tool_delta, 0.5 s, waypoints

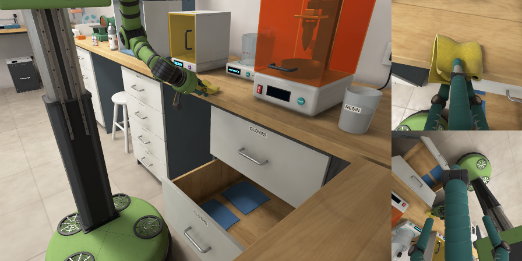R -125 -77 525, 0 100 0, -78 0 -62, 102. L 23 328 948, 56 54 62, 82 -42 -38, 25. Camera 1196, -1 47 88, 100 1 0

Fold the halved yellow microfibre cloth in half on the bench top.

R500499500 L496498503501499500540
